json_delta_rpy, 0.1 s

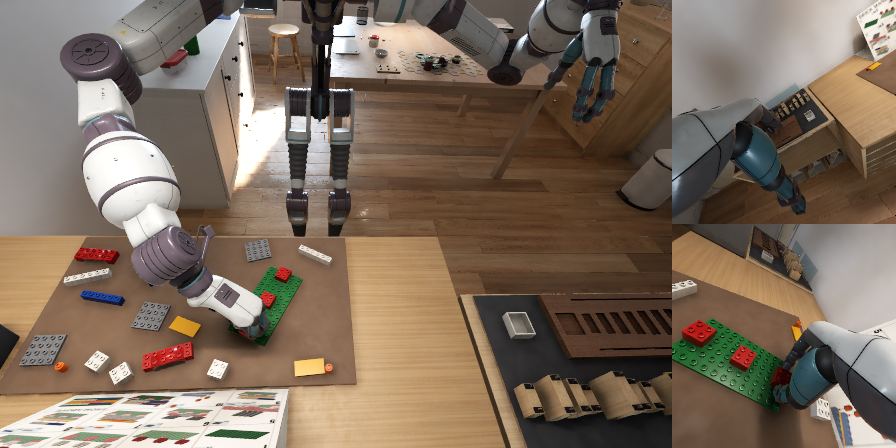R 816 -187 40, 1 0 -100, 45 89 0, 13, tips 21 35 153, 23 83 154, 9 55 82. L 454 544 411, 0 0 -100, -100 0 0, 119, tips 21 13 152, 30 -130 154, 6 -130 154. Base. Camera 1140 -51 748, -66 9 -74, 6 100 6

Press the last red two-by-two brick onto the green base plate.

{"right": {"position": {"x": -0.1, "y": 0.0, "z": 0.6}, "grip": 0.10, "thumb": {"thumb_x": -1.0, "thumb_y": -3.1, "thumb_z": 0.1}, "index": {"index_x": 0.0, "index_y": 2.6, "index_z": 0.6}}}
